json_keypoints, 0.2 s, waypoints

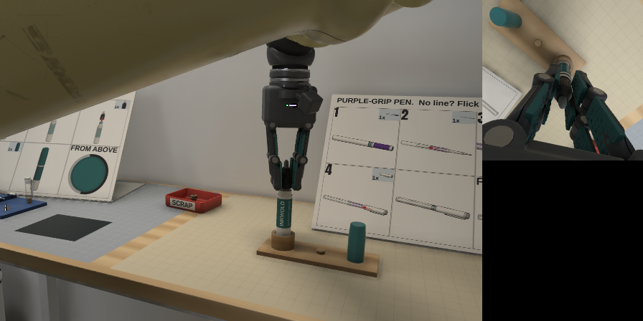R 700 0 131, 0 0 -100, -83 56 0, 18. Camera 272 -453 269, 59 79 -18, 81 -59 2
{"arm": {"points": [699.8, 0.3, 250.8, 716.1, -10.4, 130.9, 684.6, 10.8, 130.7]}}

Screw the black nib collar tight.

{"arm": {"points": [699.9, 0.5, 250.2, 706.9, -7.3, 130.3, 693.8, 7.9, 130.2]}}
